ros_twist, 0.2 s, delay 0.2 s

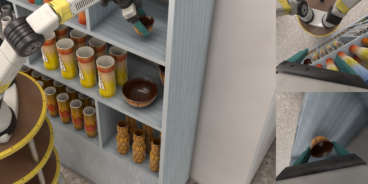R 733 -42 1284, 51 15 -85, 8 97 22, 85. L 339 108 1380, 0 0 -100, 0 100 0, 110. Camera 432 -1378 2254, 14 70 -70, 98 -20 0

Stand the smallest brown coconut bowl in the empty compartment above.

right_twist: {linear: {x: 0.022, y: 0.020, z: -0.013}, angular: {x: 0.00, y: 0.00, z: 0.00}}
right_gripper: {position: 0.079}
left_twist: {linear: {x: 0.001, y: 0.001, z: 0.000}, angular: {x: 0.00, y: 0.00, z: 0.00}}
left_gripper: {position: 0.110}
